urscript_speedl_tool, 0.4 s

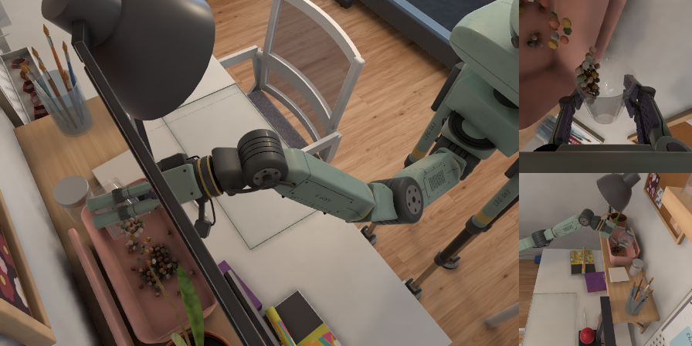R -208 587 311, -94 28 -21, -13 -83 -54, 60. Camera 1086, 3 84 55, 100 -3 0

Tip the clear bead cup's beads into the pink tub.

speedl(in_tool([0.009, 0.002, -0.002, 0.00, 0.01, -0.24]), a=5)
rq_move(152)
